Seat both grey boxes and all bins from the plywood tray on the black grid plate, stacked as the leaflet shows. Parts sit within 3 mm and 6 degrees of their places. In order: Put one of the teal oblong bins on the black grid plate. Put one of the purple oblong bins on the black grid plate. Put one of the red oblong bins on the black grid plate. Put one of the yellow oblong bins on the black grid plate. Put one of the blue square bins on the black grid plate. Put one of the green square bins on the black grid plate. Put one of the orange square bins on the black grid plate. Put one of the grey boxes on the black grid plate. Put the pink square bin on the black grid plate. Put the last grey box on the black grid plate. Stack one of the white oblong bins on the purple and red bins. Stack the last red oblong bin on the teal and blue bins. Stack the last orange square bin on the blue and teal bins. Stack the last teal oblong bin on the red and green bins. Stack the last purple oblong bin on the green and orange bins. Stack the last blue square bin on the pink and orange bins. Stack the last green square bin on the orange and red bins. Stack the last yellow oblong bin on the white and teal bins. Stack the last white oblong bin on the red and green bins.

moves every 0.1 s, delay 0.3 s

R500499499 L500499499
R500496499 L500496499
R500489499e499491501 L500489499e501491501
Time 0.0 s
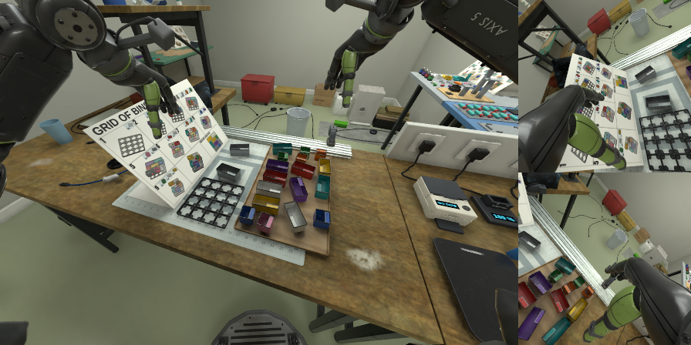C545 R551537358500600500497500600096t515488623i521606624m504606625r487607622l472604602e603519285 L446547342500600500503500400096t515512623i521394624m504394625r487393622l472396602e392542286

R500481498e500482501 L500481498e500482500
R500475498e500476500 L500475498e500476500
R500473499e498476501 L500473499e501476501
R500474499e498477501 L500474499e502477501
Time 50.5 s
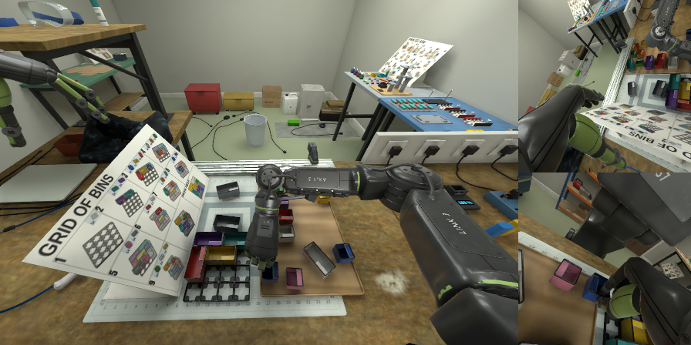C545 R506617287497599484480484403000t515540624i517552626m507543571r490540563l479539557e580567304 L414537316500600500430500429096t515512623i521394624m504394625r487393622l472396602e373545259

R494499505500532500500t501507498i501491497m500500497r500501497l500501498
R495500504500532500500
R495500504500532500500
R495501503500532500500i501492498m500501498r500501499l500501499
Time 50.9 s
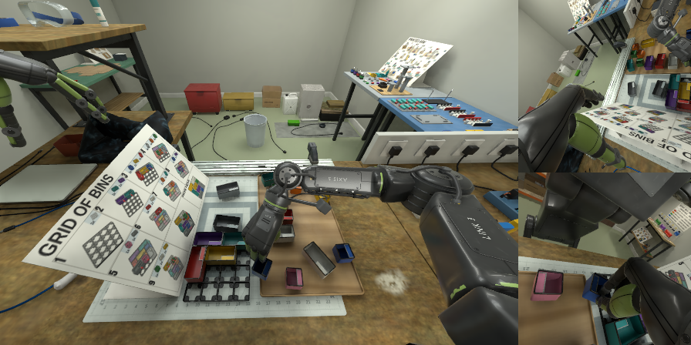C545 R503615289492599486440484421000t515540624i516552626m507543568r490540561l479539554e590566301 L414537316500600500430500429096t515512623i521394624m504394625r487393622l472396602e373545259

R495503503500531500500
R495504503500531500500
R495503503500530500500
R496501501499520501500
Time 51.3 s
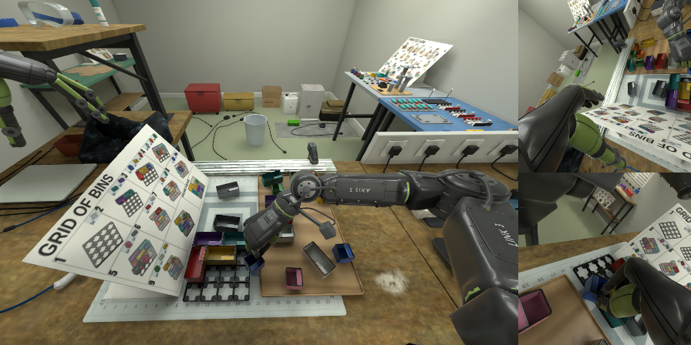C545 R500616291488599491411485458000t515539624i517552626m507544565r490541558l479540552e599564296 L414537316500600500430500429096t515512623i521394624m504394625r487393622l472396602e373545259

R499500499499510501500
R500500500500505500500
R497500497501502500500e499513499
R492498493501500501500e496543493
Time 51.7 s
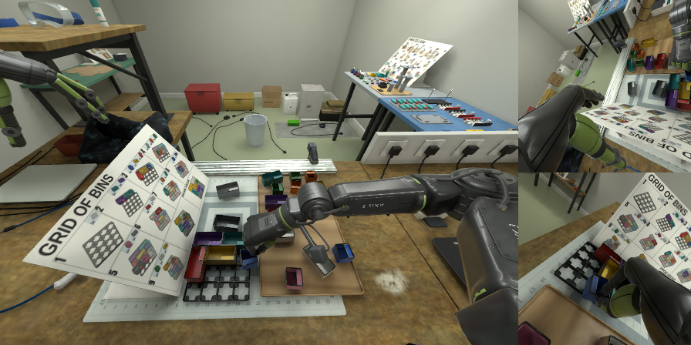C545 R498617293485599495402484491000t515539625i517551625m507544564r490542558l479541552e603561294 L414537316500600500430500429096t515512623i521394624m504394625r487393622l472396602e373545259

R494498495501501501500e495568482
R504500503500505500500e495574470
R509503505499507499500e495557470
R506502503500506499500e494534481
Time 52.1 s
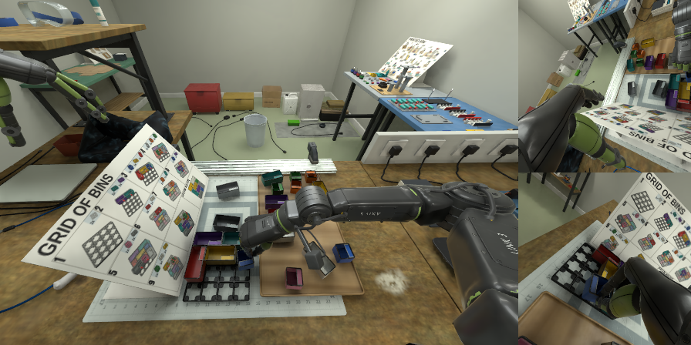C545 R496617291484599496401484494000t515539625i517551625m507544564r490542558l479541552e603569292 L414536316500600500430500429096t515512623i521394624m504394625r487393622l472396602e373545259

R501501501501505500500e493522488
R499501500500505500500e490524488
R499502500500507500500t502509497i501495498r500501499e482537479
R499503500500508500500e477541474
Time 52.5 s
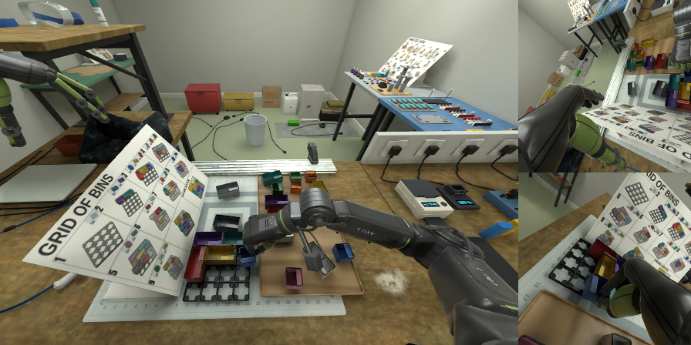C545 R498618293485599497401485503000t515539625i517551625m507544564r490542558l479541552e600593282 L414536316500600500430500429096t515512623i521394624m504394625r487393622l472396602e373545259

R500502500500506500500e484525482
hold
hold
R500500500500500499500e495503501
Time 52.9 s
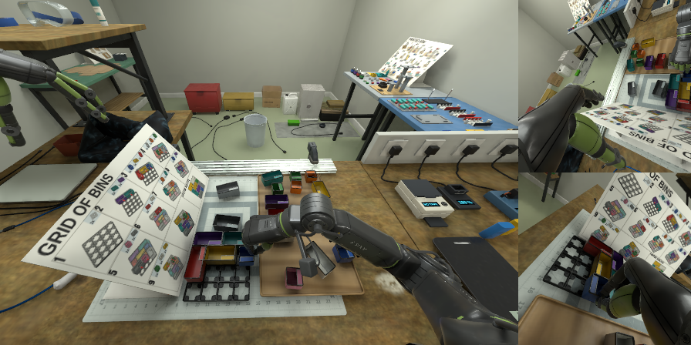C545 R497619294484599498402484513000t515538625i517550625m507544564r490542557l479541552e594607273 L414536316500600500430500429096t515512623i521394624m504394625r487393622l472396602e373545259

R495500503500501495500e475514500
R490501506500502492500e458521500
R492502503500502494500e467516498
R497503500e484510495
